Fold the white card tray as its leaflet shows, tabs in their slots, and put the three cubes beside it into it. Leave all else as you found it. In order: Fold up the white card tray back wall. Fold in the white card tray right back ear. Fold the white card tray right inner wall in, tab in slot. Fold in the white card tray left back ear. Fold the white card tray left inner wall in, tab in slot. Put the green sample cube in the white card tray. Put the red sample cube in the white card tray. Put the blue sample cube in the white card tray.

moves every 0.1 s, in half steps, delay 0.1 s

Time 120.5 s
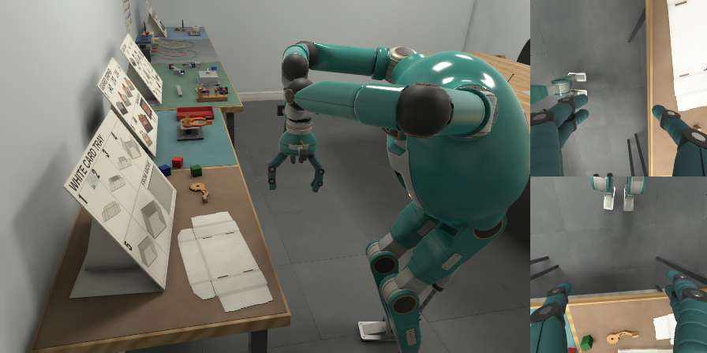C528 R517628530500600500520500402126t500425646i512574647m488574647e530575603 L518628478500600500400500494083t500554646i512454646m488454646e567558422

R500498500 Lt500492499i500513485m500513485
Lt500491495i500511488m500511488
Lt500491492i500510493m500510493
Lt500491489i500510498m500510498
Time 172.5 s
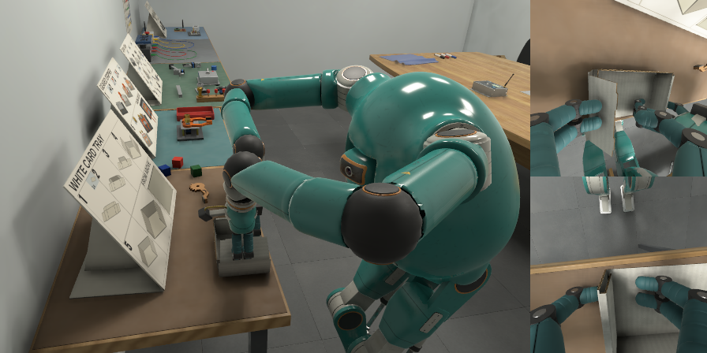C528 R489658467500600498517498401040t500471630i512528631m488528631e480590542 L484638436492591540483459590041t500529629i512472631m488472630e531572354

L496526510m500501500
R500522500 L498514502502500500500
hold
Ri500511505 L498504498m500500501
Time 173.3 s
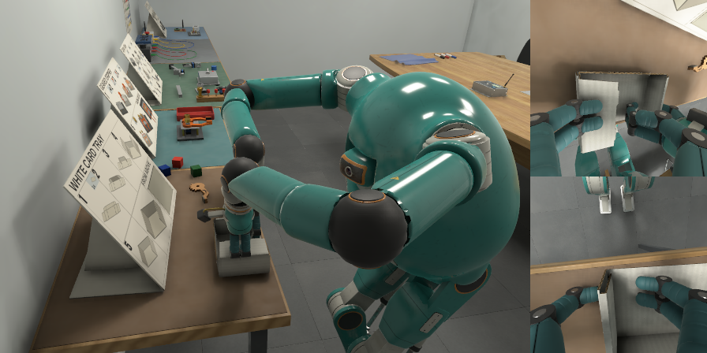C528 R489658467500600498517498401041t500471630i512529630m488529630e480590542 L484640436492591541483458589039t500529629i512473630m488474630e534572352

L514468410498500500500t500482492i500515494m500514494
L514484404494500498500t500484493i500514494m500514494e563476465
Ri500510505 L516504404490500498500t500490497i500509497m500509497
Rm500508505 L514522416488500498500t500512507i500491505m500491505
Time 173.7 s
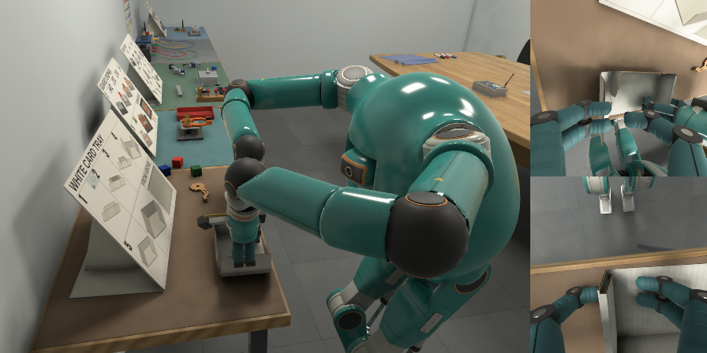C528 R489658467500600498517498401041t500471630i512529630m488529630e480590542 L487634416492592539483460590006t500511622i512487625m488487625e548567343

L509536432488500498500
L503546458492500498500i500490505
R500522500 L500554488
L494542522504500500500
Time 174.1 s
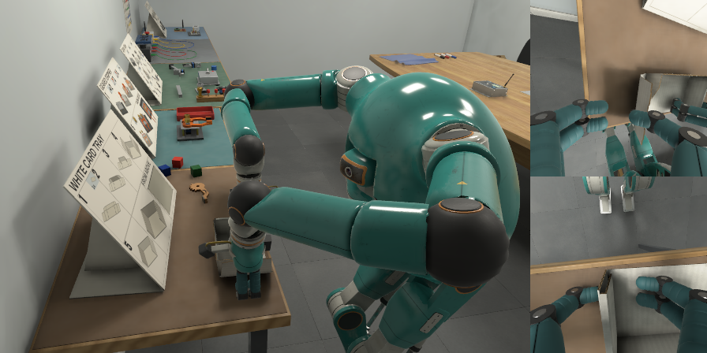C528 R489658467500600498517498401041t500471630i512529630m488529630e480590542 L490643403493594532482467593028t500523629i512478630m488478630e551570342

L487516558510500502500
L484494578514500502500e460510519
Rt500499500 L484482582512500502500e457500523
Ri500509506 L484486572508500500500
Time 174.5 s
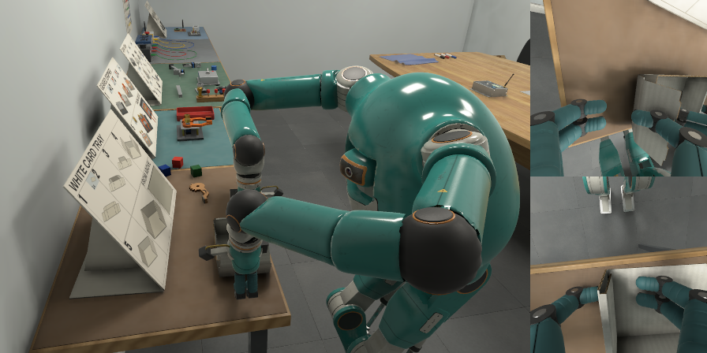C528 R489658467500600498517498401040t500471630i512529630m488529630e480590542 L488646414492592538483461590030t500524629i512477631m488477630e546572344

Rm500507506 L487500560
L491514542
R500524500 L493516524
R500524502t500501500 L496516510
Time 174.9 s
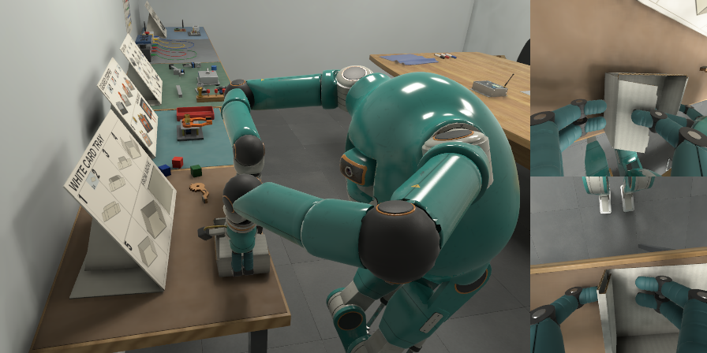C528 R489658467500600498517498401040t500470630i512528630m488528631e480590542 L485645428492591541483458589030t500524629i512477631m488477630e537574350

L498510502
hold
Ri500511505
Rm500509505
L498512500492500498500t500495500i500505500m500505500
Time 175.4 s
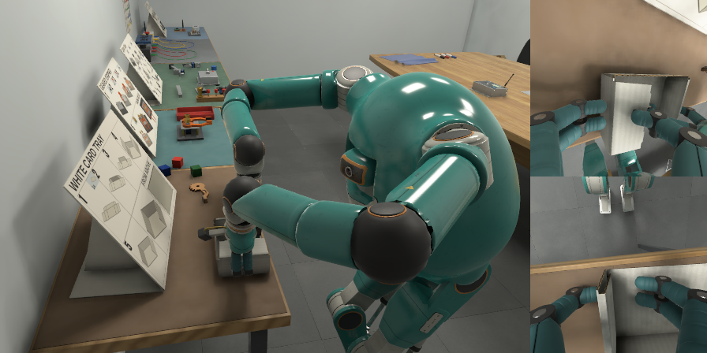C528 R489658467499600497517498401040t500471630i512528631m488528631e480590542 L485646429492591542483458589030t500524629i512477631m488477630e536575350

L498528500476500495500
L498536500466500493500t500495500i500505500m500505500
L498534498462500493500t500502500i500505500m500505500
L498530498462500493500i500505500m500505500
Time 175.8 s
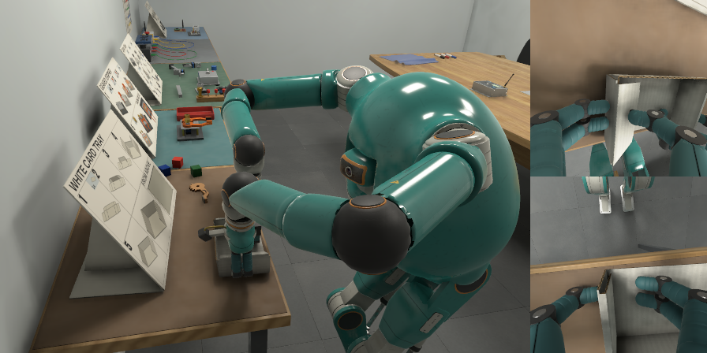C528 R489658467499600497517498401040t500471630i512528631m488528631e480590542 L485652429495597524482475595020t500519629i512482631m488482630e527574357

L498524498466500493500i500505500m500505500
L498516498474500495500i500505500m500505500e465490539
L498508498t500496499i500502499m500502499
Lt500488495i500506496m500506496
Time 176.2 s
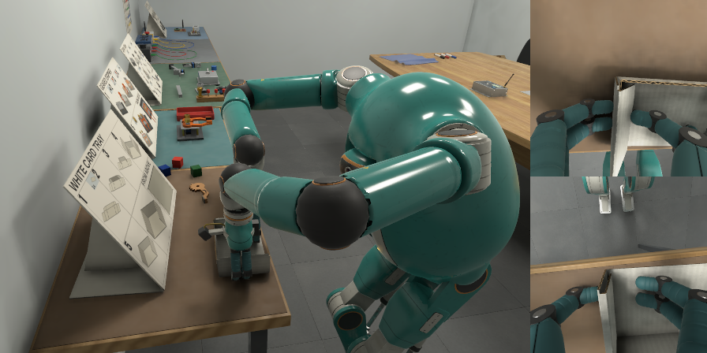C528 R489658467500600497517497401040t500471630i512528630m488528631e480590542 L485656428499600503481497598020t500523629i512487631m488486631e520573365

R500522500 L498502498500500500500t500482491i500511493m500511493
Lt500481489i500513492m500512493
L498498498500500500500t500482489i500513494m500513494
R500522502 L498494500500500500500t500483488i500513495m500513495
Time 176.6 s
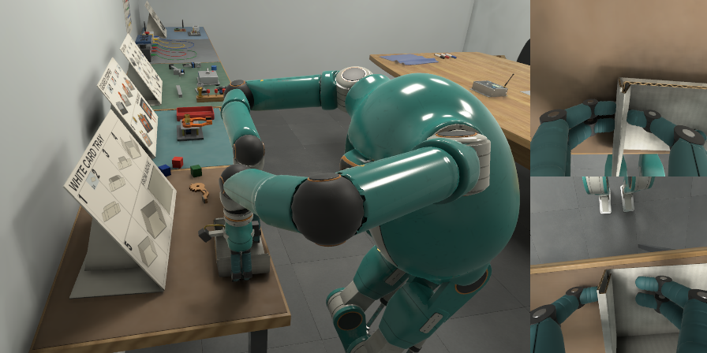C528 R489658467500600498517498401040t500471630i512528630m488528630e480591542 L485657427499600501481499598007t500515629i512491627m488491627e520574365

Lt500484488i500512496m500512496
Lt500484488i500512497m500512497
L498496504t500484488i500513495m500513495
hold
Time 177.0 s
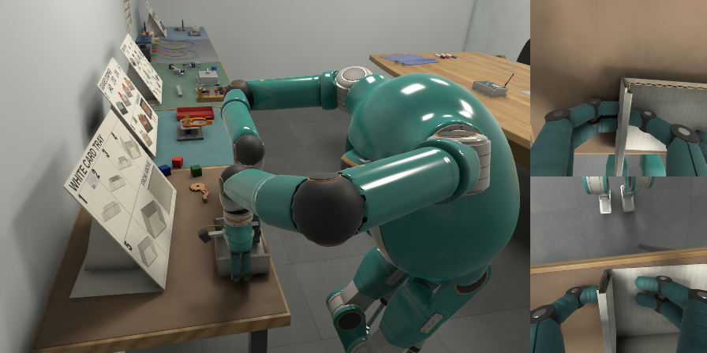C528 R489658467500600498517498401040t500471630i512528630m488528631e480590542 L485657427500600500481500598001t500512629i512494629m488493629e520573365

L498498504500500500500t500483486i500513493m500513493
L498498504
L498498502
hold
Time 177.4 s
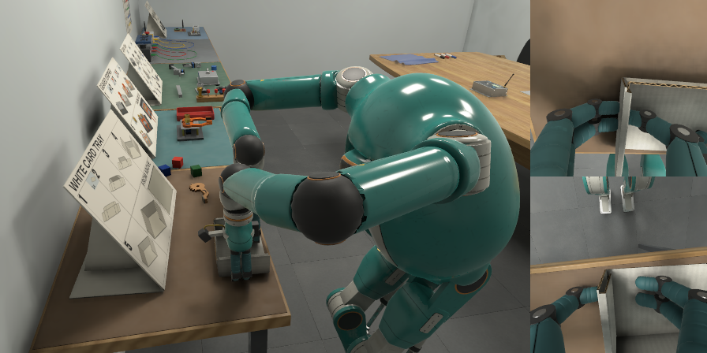C528 R489658467500600498517498401040t500471630i512528630m488528631e480591542 L485657426500600499481500598001t500512630i512494629m488494629e520573366

hold
hold
L498498500
L498498500500500500500
hold
hold
Lt500482485i500512494m500512494
L498498498
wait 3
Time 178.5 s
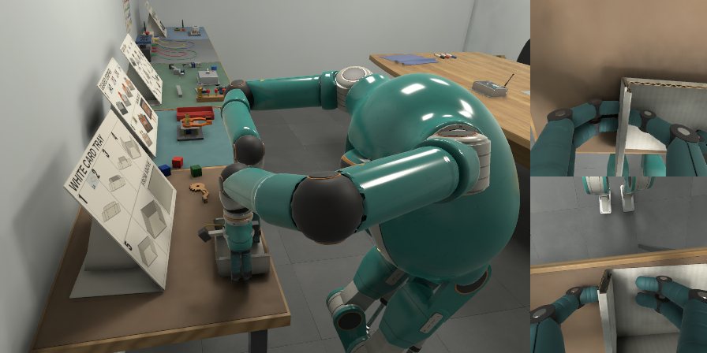C528 R489658467500600498517498401040t500471630i512528630m488529631e480591542 L485656426500600499481501598001t500512630i512495630m488494630e520573366

hold
L498496498
Lt500482484
Rm500508505
hold
Ri500510505
R498500500502500500500
R500490500506500498500
R502480500i500506503m500505502
R502444502i500499500m500501500 Lt500482483m500512494
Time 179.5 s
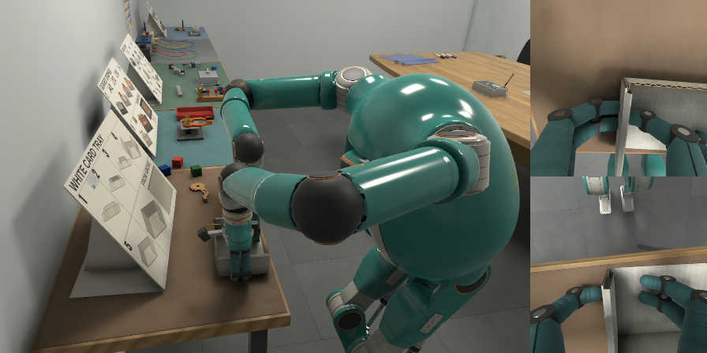C528 R489657467500600498517498401046t500471630i512536635m488533634e480590542 L485656426500600499481501598001t500512630i512495630m488494630e520573366

R500416498500500500500i500493496m500499499
R509432462490500498500i500491496m500495497
R518466424478500496500i500493497m500494497
R522482404472500493500m500495497
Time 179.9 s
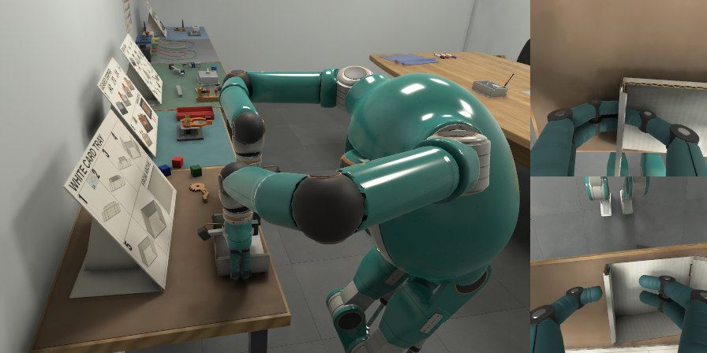C528 R491642462501600494517494402046t500468631i512530632m488532633e479584538 L485656426500600499481501598001t500511629i512494630m488493630e520573365

R524486393468500493500t500507498i500499499e499514450 Lt500484485i500514492m500515491
R525492383464498499500t500519496 Lt500488491i500518488m500518488
R525500375460494507500t500533494 Lt500491494m500522487
R523506362456492513500t500544490 Lt500495497i500523485m500527485
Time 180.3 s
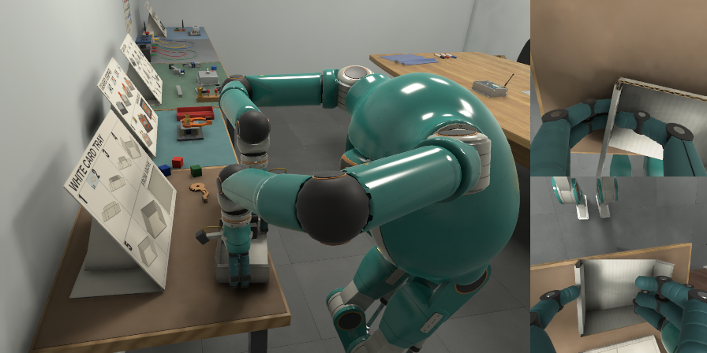C528 R496639444503598478514478403077t500434636i512528631m488529631e479586528 L484655421499600497480503598002t500502622i512484635m488480635e522572363

R492500514504500498500t500552485i500503500m500503500 L500502502502500500500t500497499i500526484
Rt500557482 Lm500533483
Rt500503496m500502500 Li500520487m500519489
Rt500492503 Lt500491497m500517489
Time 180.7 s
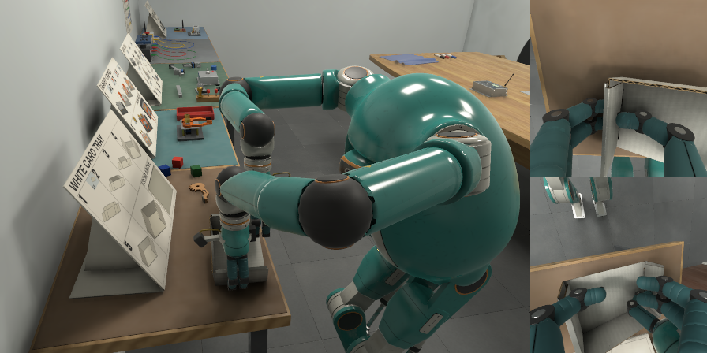C528 R496639444503598480513480403032t500482623i512531631m488531631e479585529 L484655421499600497480503598001t500506623i512489634m488488634e522572363

Rt500488506 Lt500489495
Rt500492504
hold
R500500498498500502500t500501501i500497500m500497500
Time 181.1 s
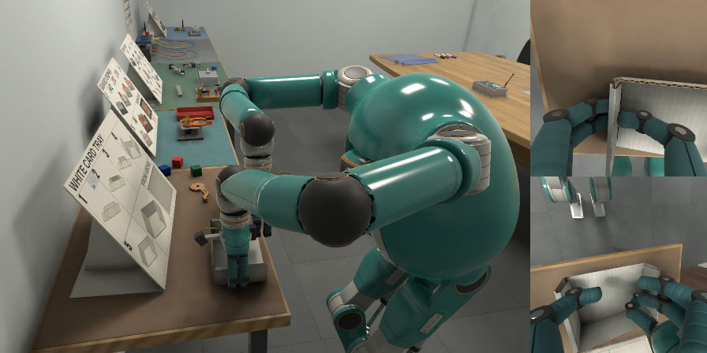C528 R496639444503598479514478403044t500469629i512531631m488531631e479586529 L484655421499600497480503598001t500506623i512489634m488488634e522572363

R508500484490498512500t500502500 L500504500
R517500470481496524500 L500506500
R521500466477496528500 L500506500
R519500466477496528500
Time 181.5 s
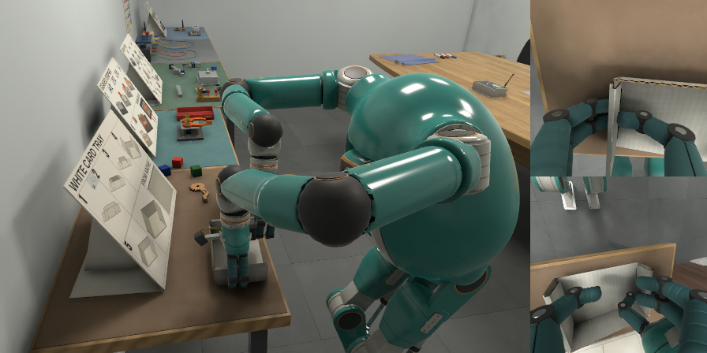C528 R498639439491595469519471406041t500471629i512528631m488528631e479586528 L484655421499600497480503598001t500506623i512489634m488488634e522572363

R519500464477496528500
R519498464477496526500 Lt500489494i500519488m500516490
R515498460482496522500e505508470
R509500454486496518500e507506462
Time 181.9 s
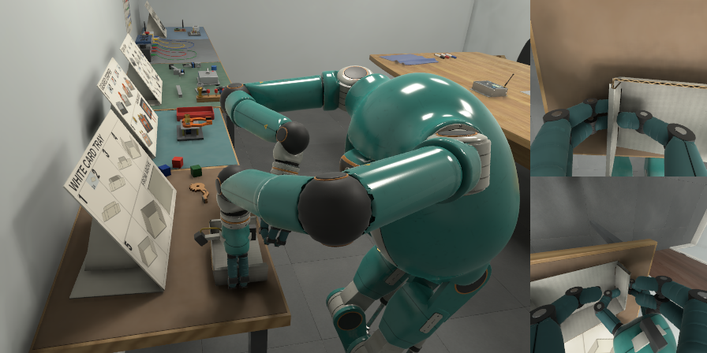C528 R501638431474585453529461413040t500471629i512528631m488528631e480589522 L484655421499600497480503598001t500506623i512488634m488488634e522572363

R499502444492498510500e507506454
R491506440
R481504450
R477504465
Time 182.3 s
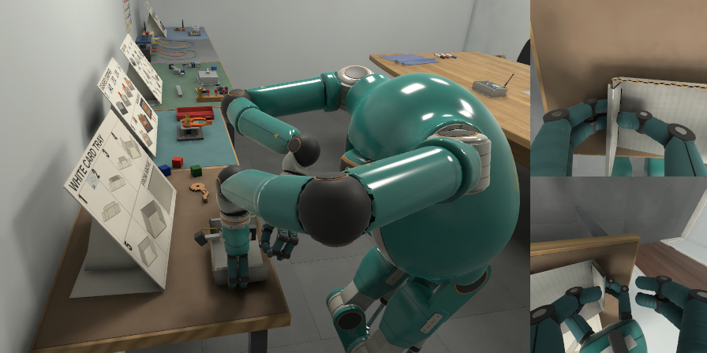C528 R501638419470581449532459415040t500471629i512528631m488528631e481590512 L484655421499600497480503598001t500506623i512488634m488488634e522572363

R484504484
hold
Lt500489493m500516491
hold
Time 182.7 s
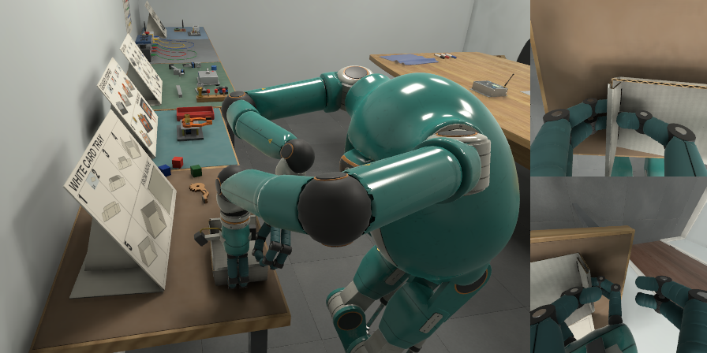C528 R498639415470581449532459415040t500471629i512528631m488528631e481590511 L484655421499600497480503598001t500506623i512488634m488488634e522572363

R498502500 Lt500490494i500517489m500514493
R498506496 Lt500493497i500514492m500511495
R498512492 Lt500495498i500512493m500508496
R498516492 Lt500497499i500510494m500506497
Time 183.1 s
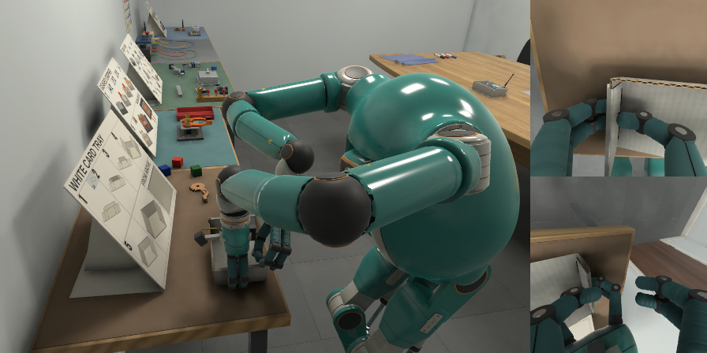C528 R498640415470581449532458415040t500471629i512528631m488528631e482591511 L484655421499600497480503598001t500506623i512488634m488488634e522572363

R498516494 Lt500498501i500509495
R498514500 Lt500499501m500505498
R498516504 Lt500500502i500508495
R498520508 Lt500500502i500508496
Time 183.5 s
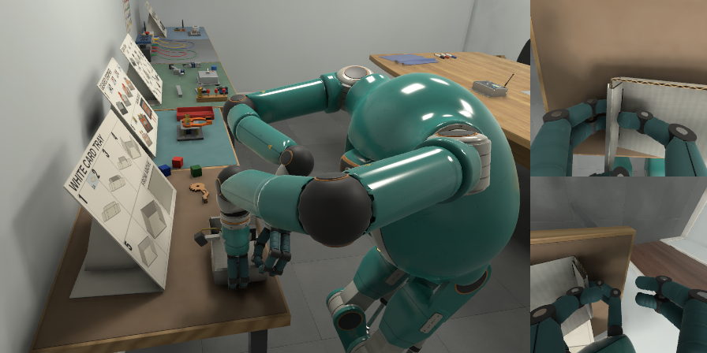C528 R497642414469581449532459415038t500473628i512528631m488528631e482592510 L484656421499600497480503598002t500507623i512489634m488488634e522572363

R498522510t500496503 Lt500500502i500507496
R498526510t500494504 Li500506497
R500526510t500493505 Lt500500501m500504498
R500526508t500491506
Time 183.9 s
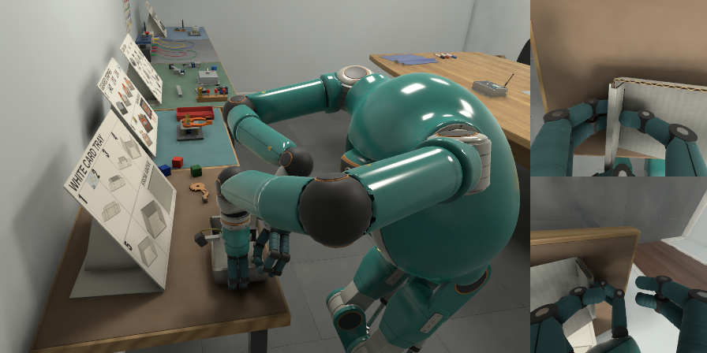C528 R497643415469580449533459415034t500477626i512528631m488528631e482593512 L484656421499600497480503598003t500509626i512490633m488489634e522572363

Rt500488507
Rt500486507
Rt500485507
Rt500484508 Lm500503498
